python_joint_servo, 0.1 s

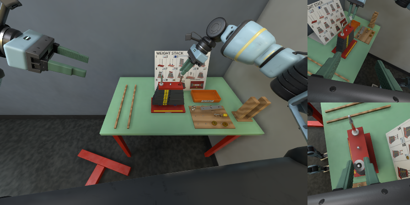R joints 114 36 -82 61 112 -83 122, 639 -223 287, 5 49 -87, 99 -11 0, 22. L joints 83 42 -21 108 -76 88 -20, 482 167 432, 17 -83 -54, -98 -20 -1, 74. Torso joints 438. Base. Head -7 49. Camera 173 -9 587, 66 -8 -75, -12 -99 0
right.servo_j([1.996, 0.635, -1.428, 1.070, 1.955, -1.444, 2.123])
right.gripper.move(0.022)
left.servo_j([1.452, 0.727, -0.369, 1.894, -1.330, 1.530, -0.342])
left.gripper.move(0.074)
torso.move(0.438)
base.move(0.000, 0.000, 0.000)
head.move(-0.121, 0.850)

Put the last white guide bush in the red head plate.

right.servo_j([1.956, 0.644, -1.427, 1.085, 1.940, -1.408, 2.111])
right.gripper.move(0.000)
left.servo_j([1.453, 0.726, -0.370, 1.892, -1.331, 1.530, -0.343])
